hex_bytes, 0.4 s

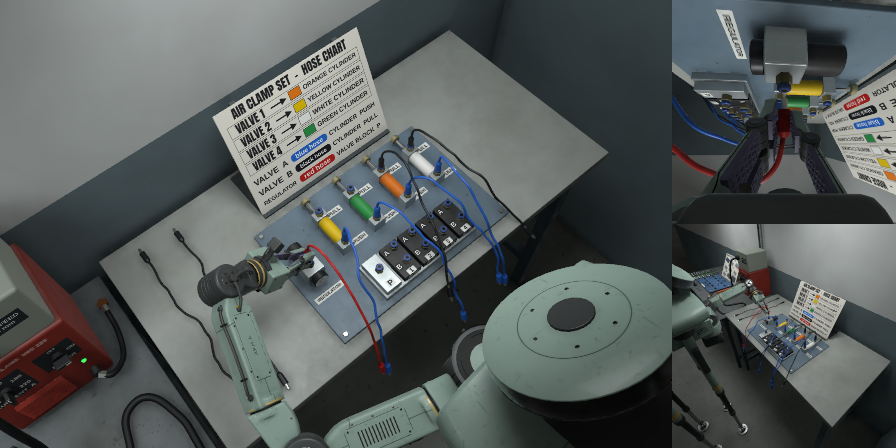R -137 1261 628, 57 62 54, -69 0 72, 14. Base. Camera 2236, -4 87 49, 100 5 0

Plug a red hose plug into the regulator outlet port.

800800800800800800FFA800800800
